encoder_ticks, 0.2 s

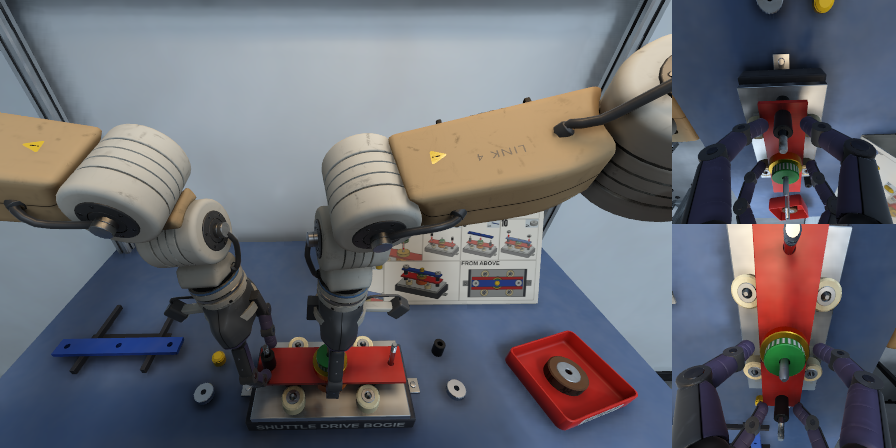R joints 117 -7 -109 92 -62 23 12, 346 5 89, 0 9 -100, -100 -1 0, 62, tips 0 -40 146, 0 39 146. L joints 116 20 -108 115 -60 16 8, 345 100 98, 1 -21 -98, 100 1 0, 33, tips 0 25 146, 0 -24 146. Torso joints 472. Base. Camera 112 0 507, 81 -1 -59, -1 -100 0
3375,1968,813,3098,1344,2305,2180,62,0,-40,146,0,39,146,3369,2278,825,3352,1363,2226,2135,33,0,25,146,0,-24,146,472,0,0,2048

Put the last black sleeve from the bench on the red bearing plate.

3393,1972,826,3100,1335,2322,2181,63,0,-40,146,0,39,146,3396,2285,844,3351,1348,2260,2145,41,0,29,146,0,-29,146,472,0,0,2048
